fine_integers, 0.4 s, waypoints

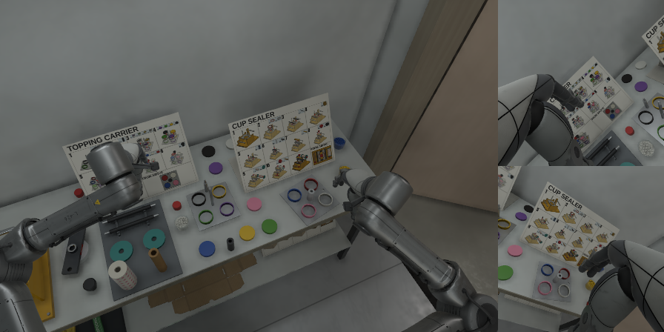R 520 -445 342, 0 0 -100, 100 0 0, 96, tips 10 -4 134, 26 107 136, 7 109 135, -11 43 72. L 672 110 406, 0 0 -100, -100 0 0, 95, tips 10 4 134, 25 -105 137, 6 -109 135, -11 -43 72. Base. Camera 74 -87 1203, 58 -10 -81, -19 -98 -1
52025,-44543,34219,-22196,-22175,8,9588,961,-408,13429,2574,10721,13587,650,10879,13531,-1084,4305,7174,67241,11009,40604,-22205,22205,65,9458,960,409,13428,2550,-10467,13709,643,-10870,13528,-1082,-4323,7180,0,0,0

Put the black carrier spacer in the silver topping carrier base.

53341,-37439,30369,-22206,-22205,2,6687,1263,1111,13411,2565,9115,13571,647,9094,13530,-1086,4305,7164,70240,17575,37290,-22218,22211,25,7389,1166,-617,13397,2551,-9711,13585,642,-9585,13527,-1086,-4326,7161,1,0,-1
